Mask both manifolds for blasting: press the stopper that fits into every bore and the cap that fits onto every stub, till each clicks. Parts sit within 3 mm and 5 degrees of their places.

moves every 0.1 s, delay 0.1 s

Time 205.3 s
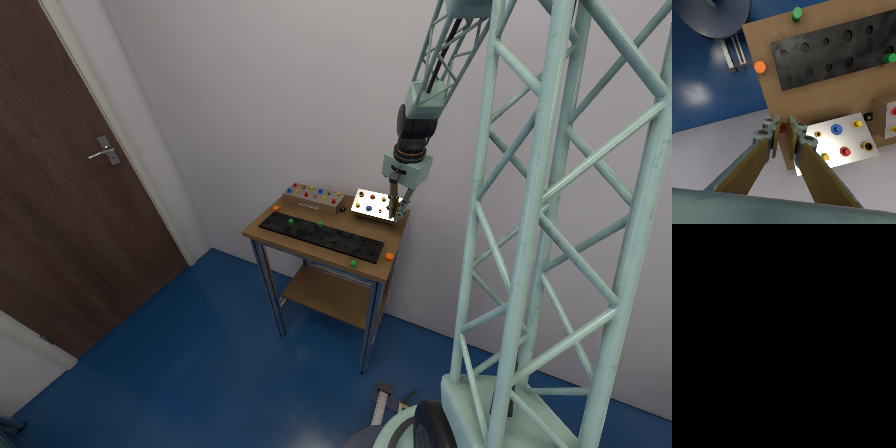C539 R551630422508599515428495569012e544459331 E479539

R498501506509490490500
R498502506509490492500
R498502505507492493500
R498502504506494494500
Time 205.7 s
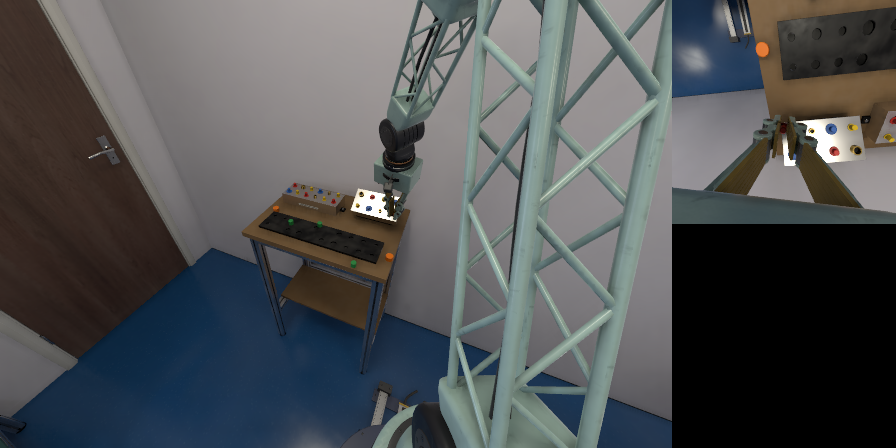C539 R550631425516594529418497557012e539458329 E479539

R499501503505494495500
R499500503505494495500
R498501503505495495500
R498501504505495496500
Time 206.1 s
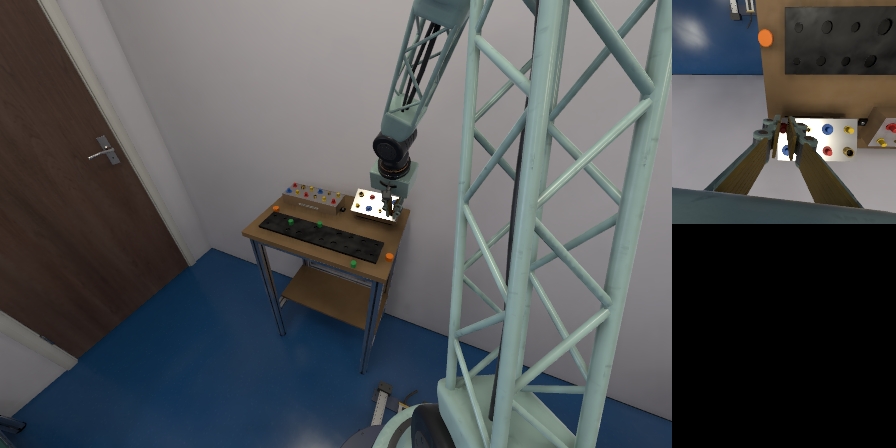C539 R549631427520591537413499550012e537458329 E479539

R500501503504495496500
R499501503504495496500
R499502504504496496500
R501504505505497496500
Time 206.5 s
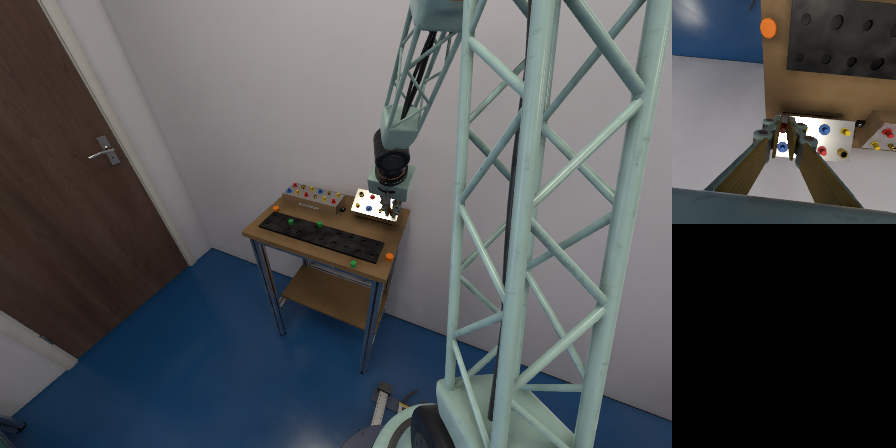C539 R548632428522587544410501543012e536458330 E479539

R501506507505497496500
R500508508504497497500
R501509508504499498500
R502507505
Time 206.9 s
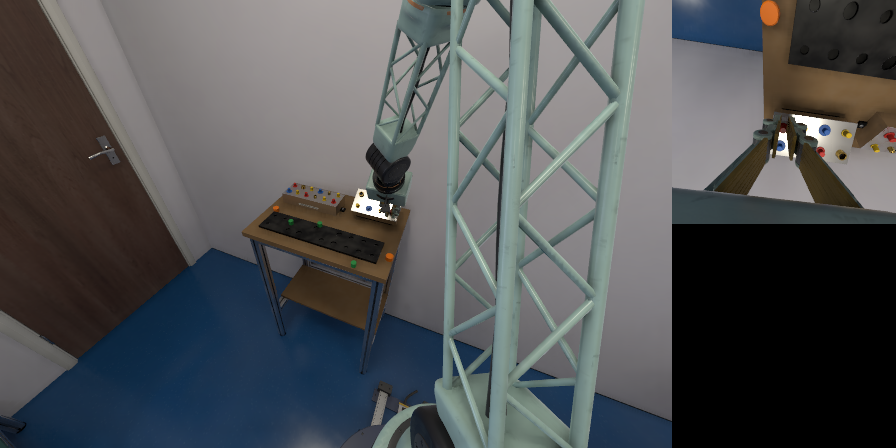C539 R549636431524583550409502540012e534461335 E479539

hold
hold
hold
hold
R500501500
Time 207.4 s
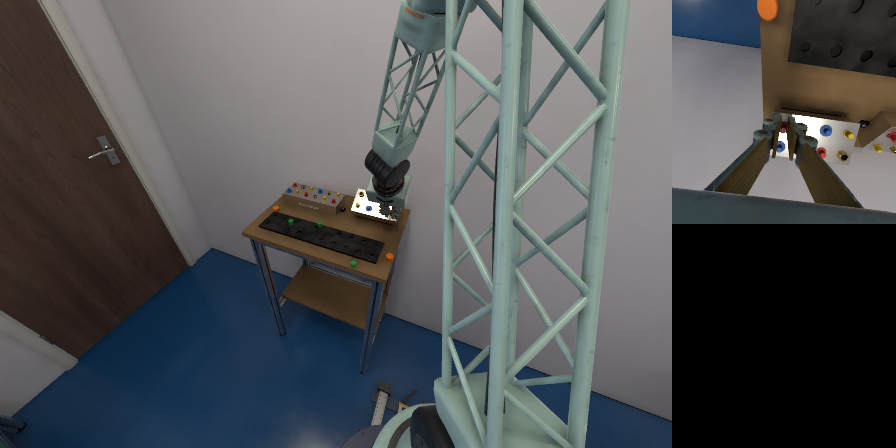C539 R549636432525582551409502540012e534462336 E479539

R501502501
R502503501
R502504502
R501504502
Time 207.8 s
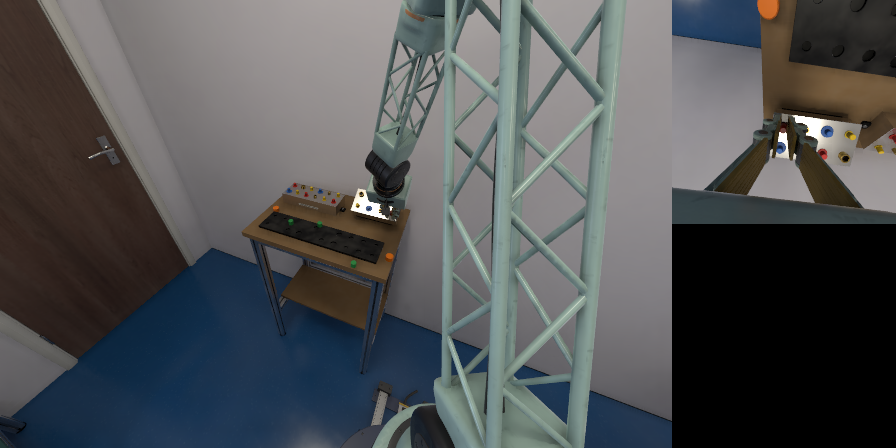C539 R550637432525582551409502540012e535462337 E479539

R501504502
R501503502501499501500
R501503502
R501502502500500500500
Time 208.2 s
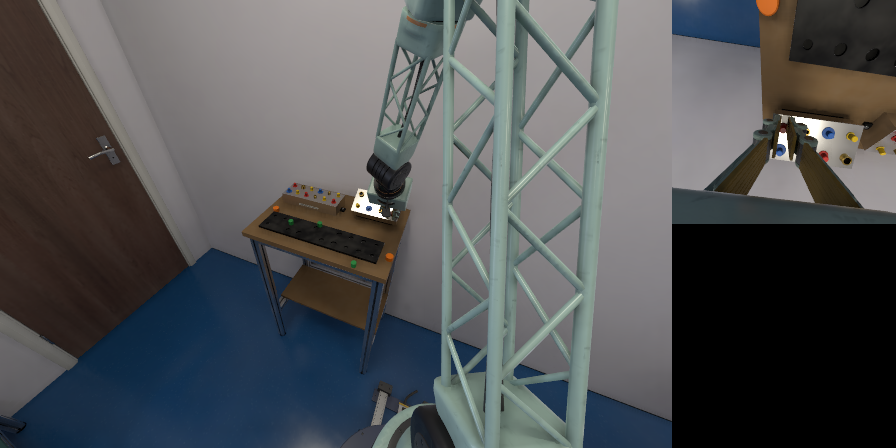C539 R550639433523582552408501540012e535463339 E479539

R500502502
hold
R500501501
R501501501
